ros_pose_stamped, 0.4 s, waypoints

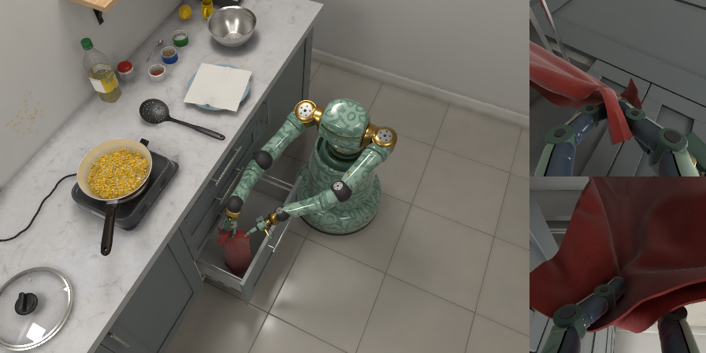R 673 -262 560, 41 -6 -91, -3 100 -7, 0, tips 0 0 96, 0 7 99. L 643 -191 569, 73 -58 -36, 43 -1 90, 0, tips 0 2 96, 0 -5 97. Camera 1258 266 2193, -47 -27 -84, -45 89 -3
right_pose: {position: {x: 0.6733, y: -0.2623, z: 0.5596}, orientation: {x: -0.020, y: 0.977, z: -0.033, w: 0.209}}
right_gripper: {position: 0.0000}
right_thumb: {thumb_x: 0.0000, thumb_y: 0.0002, thumb_z: 0.0965}
right_index: {index_x: 0.0000, index_y: 0.0073, index_z: 0.0990}
left_pose: {position: {x: 0.6427, y: -0.1913, z: 0.5689}, orientation: {x: 0.687, y: 0.454, z: 0.177, w: 0.539}}
left_gripper: {position: 0.0000}
left_thumb: {thumb_x: 0.0000, thumb_y: 0.0022, thumb_z: 0.0965}
left_index: {index_x: 0.0000, index_y: -0.0055, index_z: 0.0970}

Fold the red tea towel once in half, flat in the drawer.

right_pose: {position: {x: 0.6914, y: -0.2618, z: 0.5620}, orientation: {x: -0.097, y: 0.961, z: -0.052, w: 0.252}}
right_thumb: {thumb_x: 0.0000, thumb_y: 0.0197, thumb_z: 0.0826}
right_index: {index_x: 0.0000, index_y: -0.0255, index_z: 0.0743}
left_pose: {position: {x: 0.6566, y: -0.1933, z: 0.5709}, orientation: {x: 0.682, y: 0.445, z: 0.189, w: 0.548}}
left_gripper: {position: 0.0005}
left_thumb: {thumb_x: 0.0000, thumb_y: -0.0151, thumb_z: 0.0852}
left_index: {index_x: 0.0000, index_y: 0.0189, index_z: 0.0807}
